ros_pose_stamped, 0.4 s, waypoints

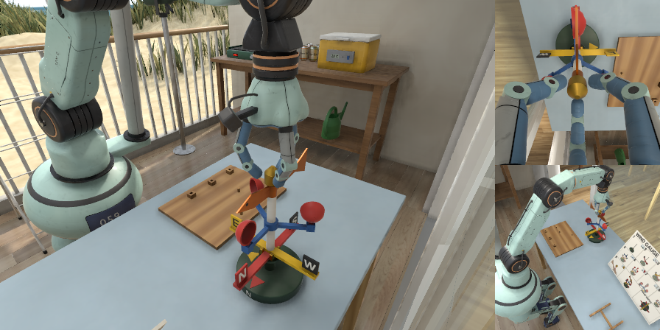R 551 76 1007, 0 0 -100, -85 53 0, 31, tips 0 -23 146, 21 12 147, -21 12 146. Base. Camera 758 -238 1240, -55 66 -51, 78 63 -2
pose: {position: {x: 0.5513, y: 0.0756, z: 1.0075}, orientation: {x: -0.484, y: 0.875, z: 0.000, w: 0.000}}
gripper: {position: 0.0313}
thumb: {thumb_x: 0.0000, thumb_y: -0.0234, thumb_z: 0.1463}
index: {index_x: 0.0205, index_y: 0.0121, index_z: 0.1467}
middle: {middle_x: -0.0205, middle_y: 0.0120, middle_z: 0.1465}
base: {forward: 0.0000, left: 0.0000, turn_left: 0.000}

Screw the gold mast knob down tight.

pose: {position: {x: 0.5513, y: 0.0756, z: 1.0075}, orientation: {x: -0.683, y: 0.730, z: 0.000, w: 0.000}}
thumb: {thumb_x: 0.0000, thumb_y: -0.0235, thumb_z: 0.1463}
index: {index_x: 0.0207, index_y: 0.0121, index_z: 0.1467}
middle: {middle_x: -0.0207, middle_y: 0.0121, middle_z: 0.1464}
base: {forward: 0.0000, left: 0.0002, turn_left: 0.000}
